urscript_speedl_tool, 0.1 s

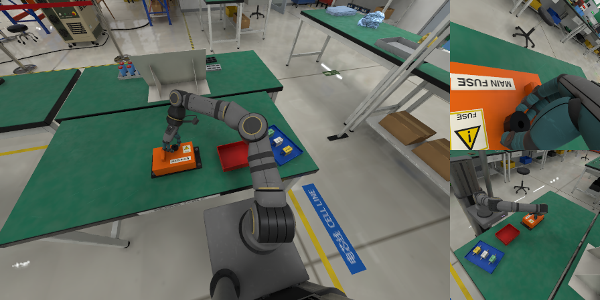R -226 543 405, -1 100 1, -60 0 -80, 27, tips 16 19 105, 18 58 105, 3 58 105. Base. Head -14 54. Camera 623, 0 81 58, 100 0 0

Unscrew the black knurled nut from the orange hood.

speedl(in_tool([-0.002, 0.003, -0.003, 0.00, 0.00, 1.24]), a=5)
rq_move(163)
set_thumb([-0.008, -0.019, 0.003])
set_index([0.003, 0.020, 0.003])
set_middle([0.001, 0.016, 0.000])
set_base([0.000, 0.000, 0.00])
set_head([0.00, 0.00])
